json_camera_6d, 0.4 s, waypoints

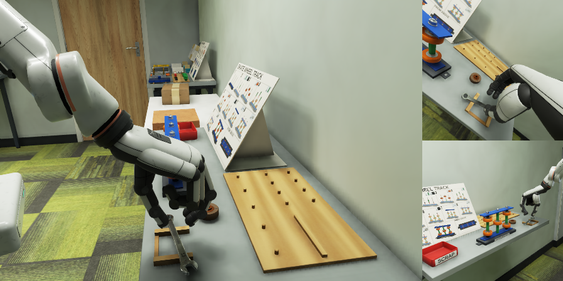R -65 138 556, 6 93 36, 96 -15 23, 28, tips 22 42 176, 33 91 178, 9 90 178, -14 58 94, -31 56 85. Base. Camera 1192, -2 -94 -35
{"arm": {"position": [-0.065, 0.138, 0.556], "rotation": [-0.266, -0.331, 0.905, 0.962, -0.148, 0.228], "gripper": 0.028, "thumb": [0.022, 0.042, 0.176], "index": [0.033, 0.091, 0.178], "middle": [0.009, 0.090, 0.178], "ring": [-0.014, 0.058, 0.094], "little": [-0.031, 0.056, 0.085]}, "base": [0.000, 0.000, 0.000]}

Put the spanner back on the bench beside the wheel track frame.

{"arm": {"position": [-0.067, 0.185, 0.574], "rotation": [-0.359, -0.322, 0.876, 0.932, -0.174, 0.318], "gripper": 0.028, "thumb": [0.022, 0.041, 0.176], "index": [0.033, 0.091, 0.178], "middle": [0.009, 0.090, 0.178], "ring": [-0.014, 0.058, 0.094], "little": [-0.030, 0.056, 0.085]}, "base": [0.000, 0.000, 0.000]}
